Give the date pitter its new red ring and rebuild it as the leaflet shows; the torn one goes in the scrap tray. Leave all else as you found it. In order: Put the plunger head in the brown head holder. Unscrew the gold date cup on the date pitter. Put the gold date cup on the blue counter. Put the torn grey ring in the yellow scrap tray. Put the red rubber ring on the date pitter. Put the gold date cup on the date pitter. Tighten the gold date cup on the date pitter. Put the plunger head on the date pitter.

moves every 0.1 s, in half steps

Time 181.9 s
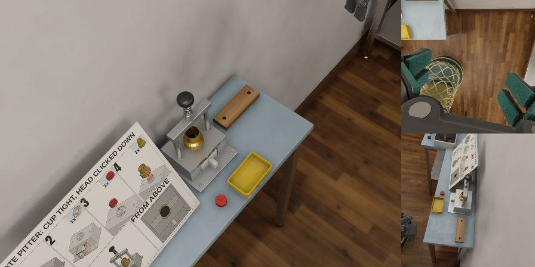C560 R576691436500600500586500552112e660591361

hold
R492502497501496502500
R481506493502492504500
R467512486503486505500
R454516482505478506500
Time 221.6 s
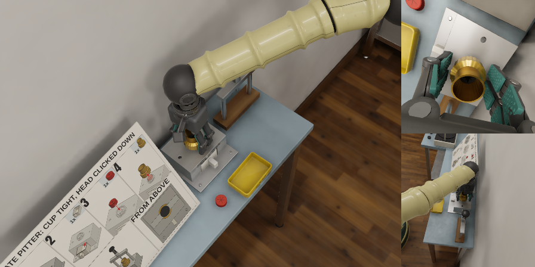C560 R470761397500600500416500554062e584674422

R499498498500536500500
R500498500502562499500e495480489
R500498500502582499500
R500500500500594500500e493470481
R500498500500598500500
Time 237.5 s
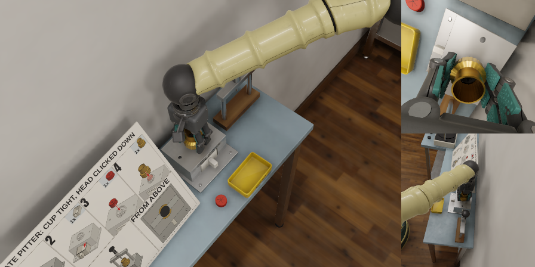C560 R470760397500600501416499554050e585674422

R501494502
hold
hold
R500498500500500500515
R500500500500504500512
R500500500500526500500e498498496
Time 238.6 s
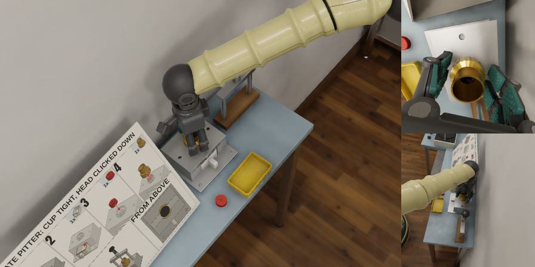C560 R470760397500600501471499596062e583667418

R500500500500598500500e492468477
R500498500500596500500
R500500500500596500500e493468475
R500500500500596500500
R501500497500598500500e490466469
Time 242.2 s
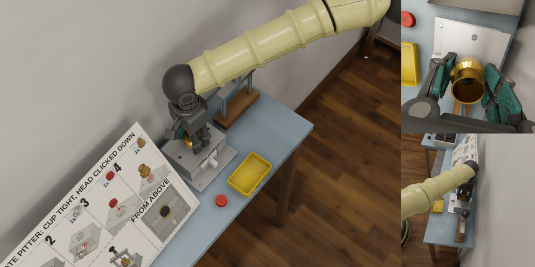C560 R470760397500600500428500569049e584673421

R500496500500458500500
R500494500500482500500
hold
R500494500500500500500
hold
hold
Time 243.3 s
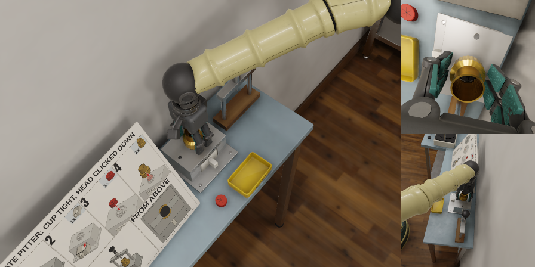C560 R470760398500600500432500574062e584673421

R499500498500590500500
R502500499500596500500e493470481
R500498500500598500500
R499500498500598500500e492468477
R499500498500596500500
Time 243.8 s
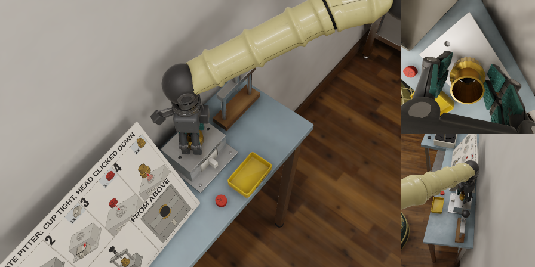C560 R470760397500600500508500600062e583664416

R501500497500596500500e491468476
R500498500500596500500
R499500498500596500500e490468469
R499498498500598500500
R500498500500598500500e489466466
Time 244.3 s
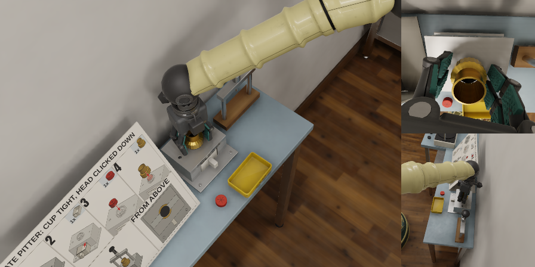C560 R470760397500600500589500546062e580655407

R500498500500594500500
R501500502500576500500
R503500501500554500500e493482479
R503500501500530500500
hold
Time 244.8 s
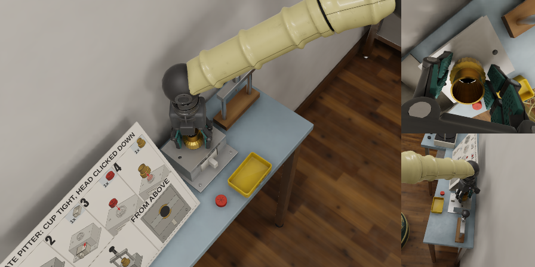C560 R470760397500600500600500495062e578648401

hold
hold
R499498498500500500482
hold
hold
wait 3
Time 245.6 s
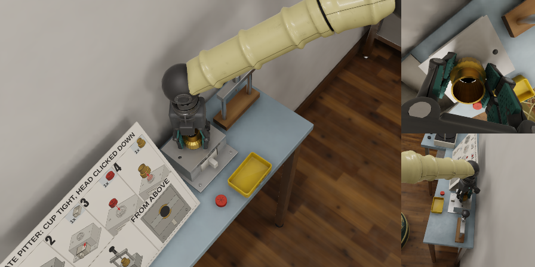C560 R470760397500600500600500495050e577648401

R500498500500486500500
R500498500500462500500
R500498500500438500500e511524528
R500500500500418500500
R500498500500408500500e514536540
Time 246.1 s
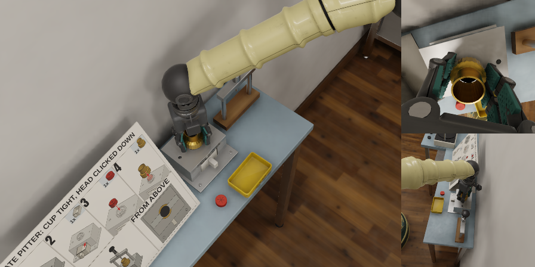C560 R470760397500600500593500538050e579653405

R500498500500404500500
R500498500500404500500e512538536
R500498500500402500500
R500498500499402498500e510536531
R500498500499402498500
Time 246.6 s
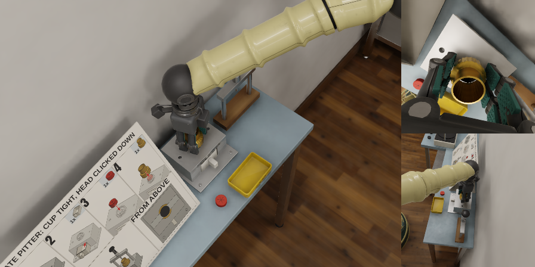C560 R470760397501600501526499597050e582662415

R500498500498404501500e509536524
R500498500498402501500
R500500500498404501500e508536523
R500500500500404500500
R503500501500414500500e507530519
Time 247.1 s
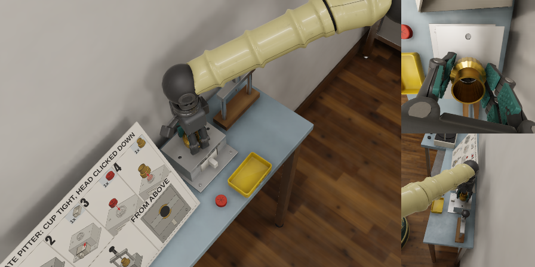C560 R470760397500600501439499580050e584671420

R503500501500432500500
R501498502500458500500
R501496502500482500500
hold
hold
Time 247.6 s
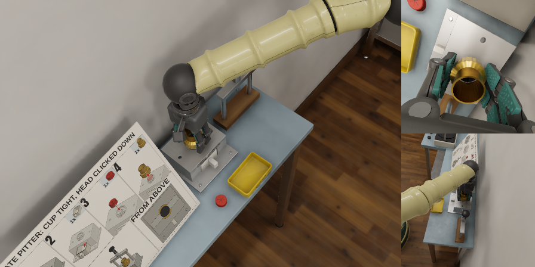C560 R470760397499600500416499554050e585674422

R501498502500502500515
R501500502500506500512
R500500500499526498500e497496497
R499500498499548498500
R499500498500572500500e494478487
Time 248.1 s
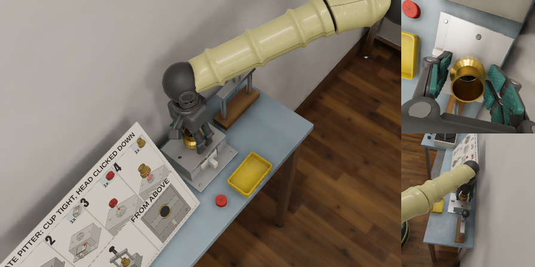C560 R470760398500600500428500569062e585673422

R501500497502590499500e495474485
R501498497500596500500
R500500500500596500500e494466478
R500500500500596500500e494468477
R500500500500598500500e494468477
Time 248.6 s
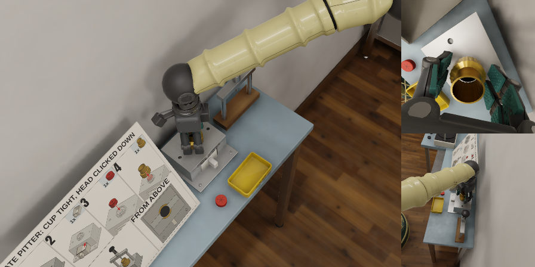C560 R470760397500600500507500600062e583665416

R500498500500598500500
R500500500500596500500e492466473
R501500497500596500500
R500498500500598500500e490466469
R500496500500598500500
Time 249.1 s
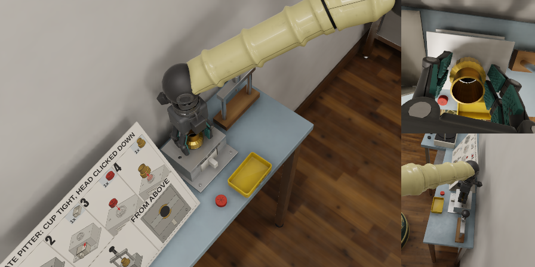C560 R470760397500600500584500554062e580655408

R500498500500592500500e489468466
R500500500500576500500
R501500502500554500500
R500498500500530500500
hold
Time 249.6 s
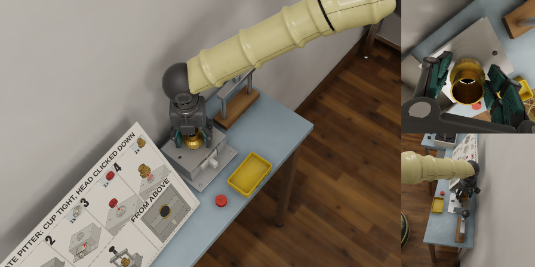C560 R470760398500600500600500495062e578648401

hold
hold
R500500500500500500482
hold
R499500498
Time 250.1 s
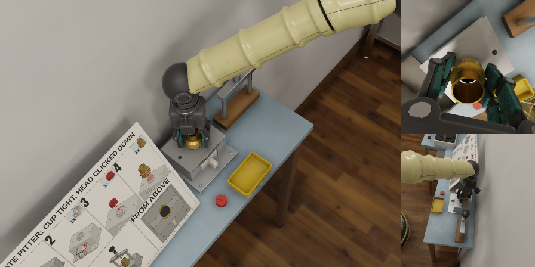C560 R470760398500600500600500495050e578648401

hold
hold
R500498500
R500498500500486500500e503510512
R500498500500462500500
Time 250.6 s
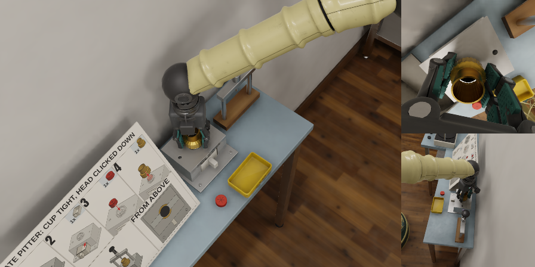C560 R470760397500600500600500499050e578649401

R500496500500438500500
R500498500499418498500e511532534
R500498500499406498500
R502498499500404500500e513538538
R502498499500404500500
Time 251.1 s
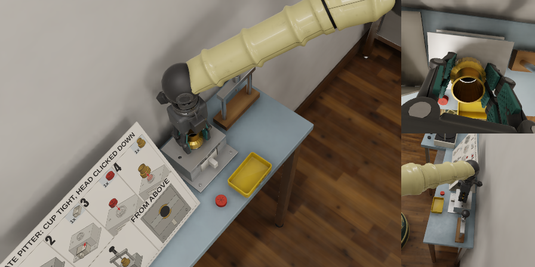C560 R470759397500600500573500568050e581657410

R500498500499404498500e508538532
R500498500499402498500
R500498500500402500500e508536527
R501498502500402500500
R501498502500404500500e508534523
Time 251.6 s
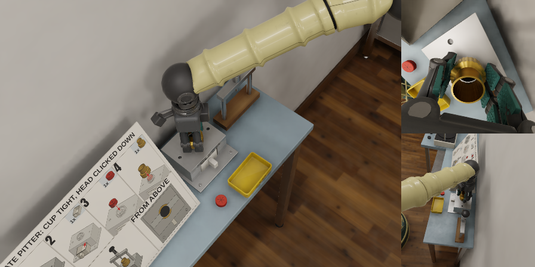C560 R470759397500600500490500600050e583666417

R500498500500402500500
R501500502500402500500e507532521
R501498502500414500500
R501500502500434500500e504522514
R501498502500458500500
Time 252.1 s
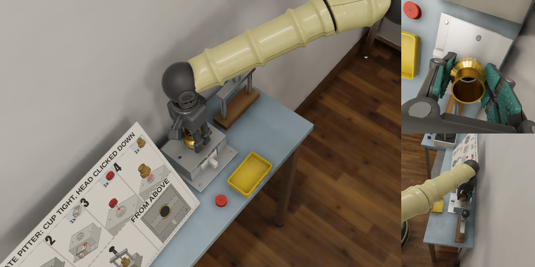C560 R470759397500600500420500561050e585674422

R501496502500482500500
hold
hold
hold
hold
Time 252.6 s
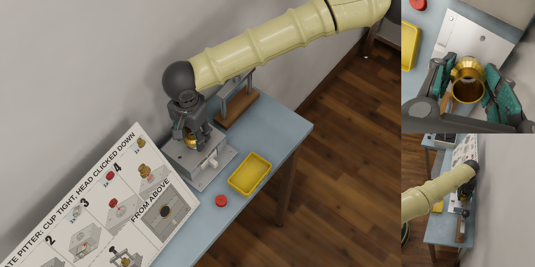C560 R470759398500600500416500554050e585674423

hold
hold
hold
R499498498
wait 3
R502484499
R504470498
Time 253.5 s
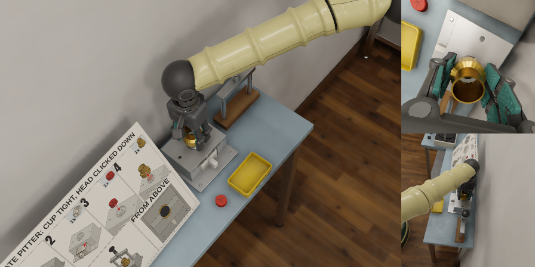C560 R470756397500600500416500554050e585674422

R512460497e515480500
R526460495500502500500
R546468494500506500500
R562482496499508498500e550478523
R567498502499506498500
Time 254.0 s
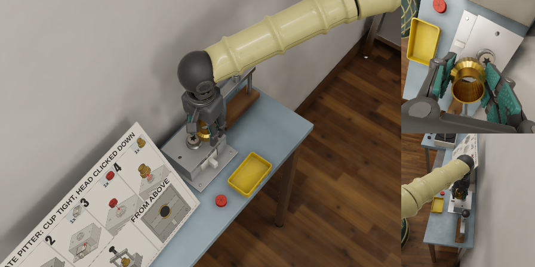C560 R481749396500600500418500558050e594667425

R564510510499504498500
R561512514499504498500e554496526
R560510514499506498500
R562510515500506500500
R562514515500506500500e557498522
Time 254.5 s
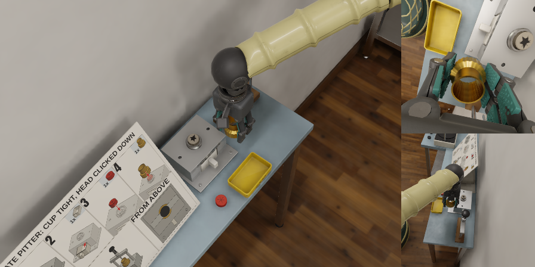C560 R498752400500600500421499561050e609664431

R559522517
R552532522499504498500
R545538526499506498500e539514522
R542542525500506500500
R540544525500504500500
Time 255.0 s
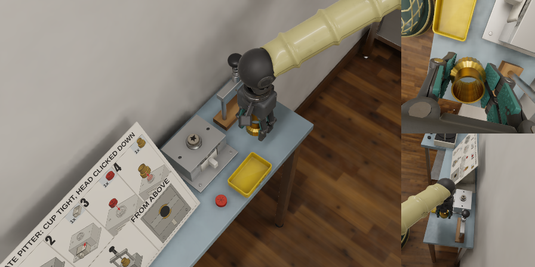C560 R512763406500600500424500565050e621667437

R540546524500504500500e533522518
R528550518
R517556512499502498500
R505544506e496524506
R502528504
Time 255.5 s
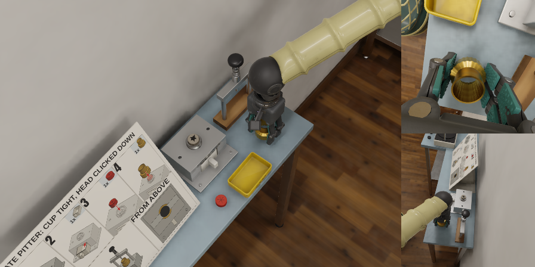C560 R517775410501600499425501566050e625673441

R501512502
hold
hold
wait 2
R500500500
R500502500
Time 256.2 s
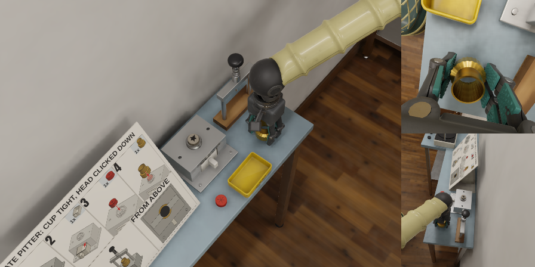C560 R517776410501600499425501566050e624674441

R500504500501500502500
R500506500
R502506499
R500508500
R500508500
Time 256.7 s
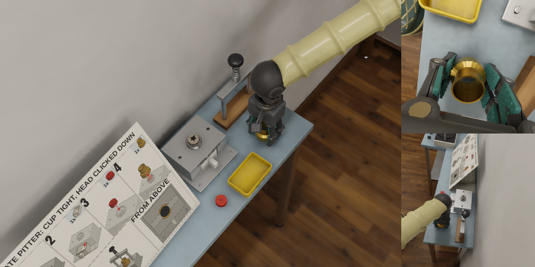C560 R517778410500600500425500566050e624675441

R500508500
R502506499
R501506497
R499504498
hold
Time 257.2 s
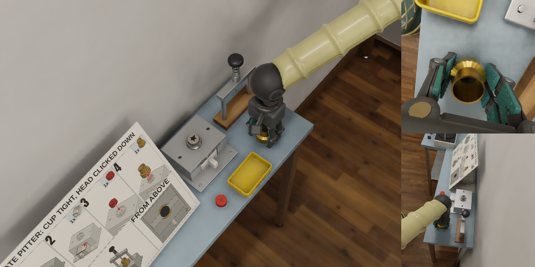C560 R517780410500600500425500566050e624676441

R500498500
hold
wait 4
R500500500500500500514
hold
hold
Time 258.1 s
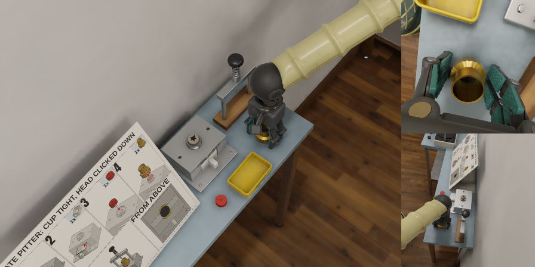C560 R517780410500600500425500566064e624676441

hold
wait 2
R499496498
R499488498
R499474498
R500458500
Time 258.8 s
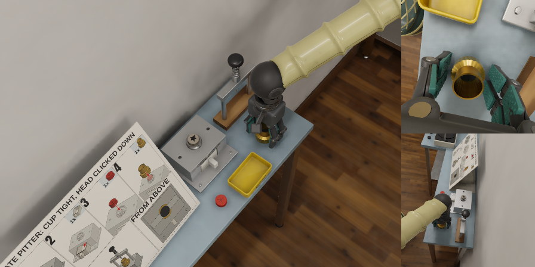C560 R517778410500600500425500566064e624674441

R500448500e510476493
R497444499
R496450502
R498474501
Re501502502
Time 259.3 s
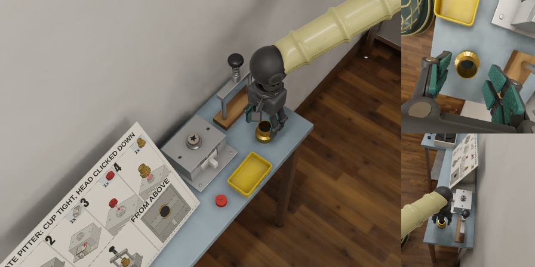C560 R517765410500600500425500566064e627667439

R499500498
hold
R499496498502502499482
R497492495502508499500
R495484489500514500500
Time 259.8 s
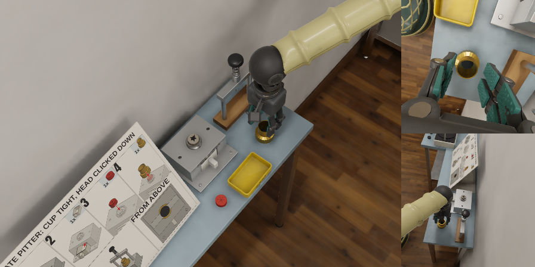C560 R517765410500600500427500568046e626667439

R490474483500522500500
R487468477500528500500e487478486
R484466474500530500500
R485466476500530500500
R480470481500530500500
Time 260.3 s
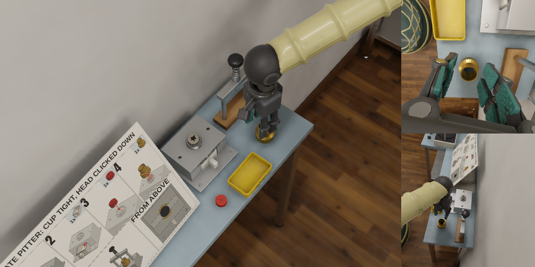C560 R513756404500600500446500584046e623660434

R475476485500530500500e477482484
R470482487499530498500
R465488487500528500500
R465488487500530500500
R467488486500530500500e470492483
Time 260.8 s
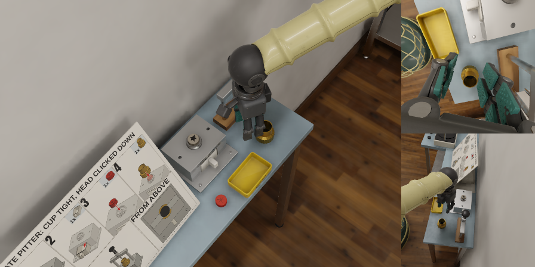C560 R505752400501600500472500596046e615655429

R467488486500530500500
R466490485500530500500
R465488485501528502500
R466486485501528502500
R466486489500530500500e471492480
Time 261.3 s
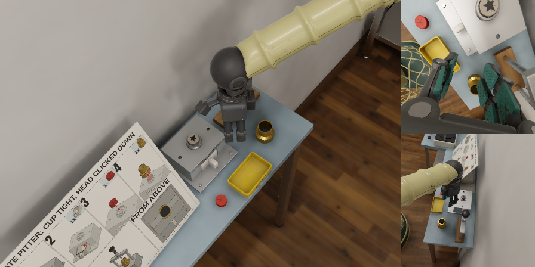C560 R496748397500600500500500600046e606652423

R467488491500530500500
R465490492500530500500
R465492492500530500500
R463498497500530500500
R462504504501530502500e471504485
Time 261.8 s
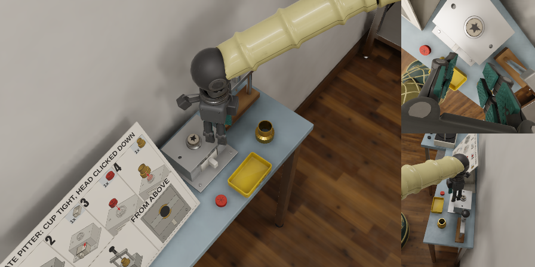C560 R486746395501600500529500596046e598650417

R464506503501530502500
R464506503500530500500
R462506504500530500500
R462508504501528502500
R462510504501528502500e469510486
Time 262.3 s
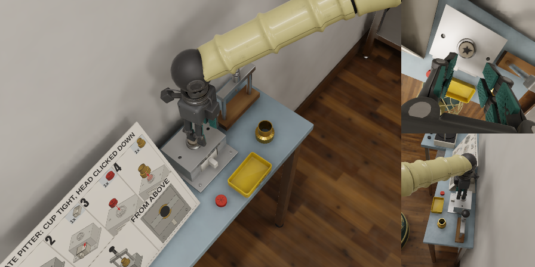C560 R476748396501600500554500584046e589651412

R467508504501526502500
R475506503500520500500
R486500502500512500500
R494498501
hold
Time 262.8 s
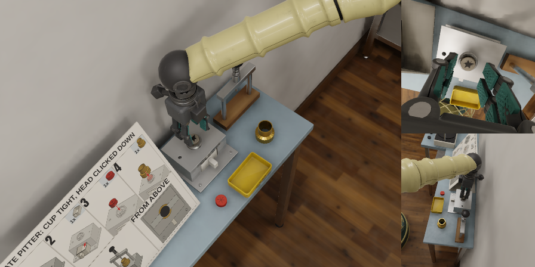C560 R470749397501600500567500574046e583653409

R500500500
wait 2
R500506500500500500494
R500512500
R500520500
R500526500
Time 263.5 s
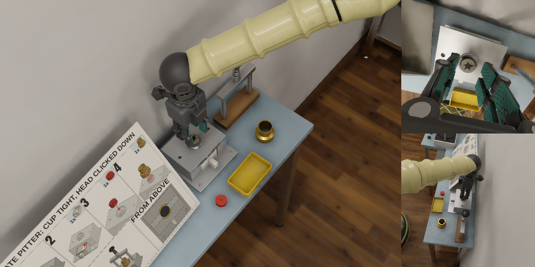C560 R470752397500600500567500575040e583654409

R502530499e496516506
R502530499
R500524500
R500512500
R500504500
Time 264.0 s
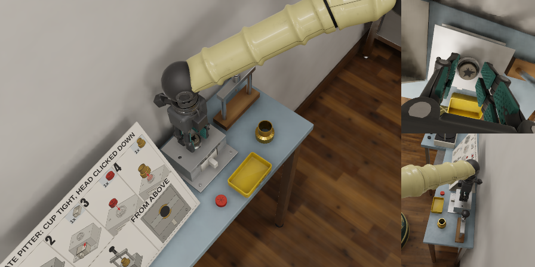C560 R470758397500600500567500575040e581657410

hold
hold
R499500498
R499500498500500500483
hold
hold
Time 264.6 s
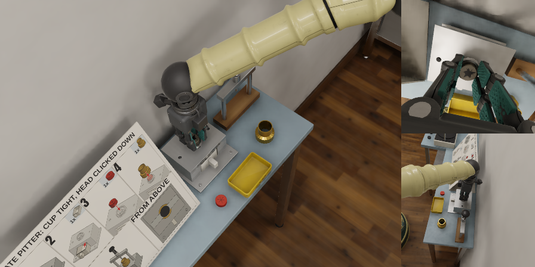C560 R470759397500600500567500574026e581657410

hold
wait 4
R502496499
R502492499
R502488499
R500484500
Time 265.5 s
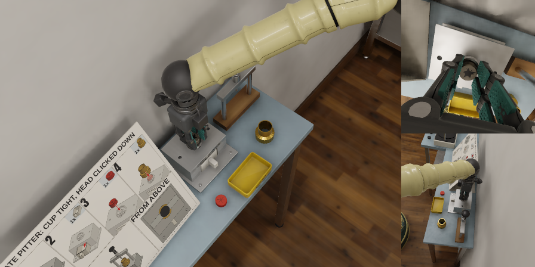C560 R470757397500600500567500575026e582656410

R500482500
R500480500
R500482500e505496502
R498484501
R498490501
